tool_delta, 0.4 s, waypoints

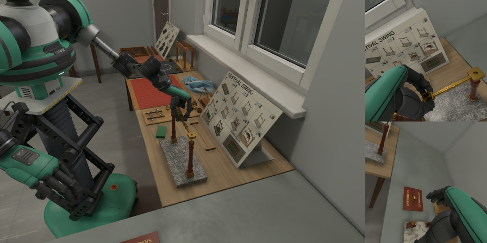R -305 439 335, 0 100 0, 99 0 -15, 96, tips 15 -12 123, 21 106 124, 4 106 125, -13 107 122, -28 104 102. L 1 466 687, 3 98 -20, -94 -4 -35, 12, tips 15 -33 124, 24 -59 126, 6 -60 125, -10 -43 56, -22 -42 51. Base. Camera 697, 1 58 82, 100 -1 0

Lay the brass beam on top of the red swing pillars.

R500500500 L498500510500500500488t501489497i499507498m500505498r500500500l501501500 B500500500
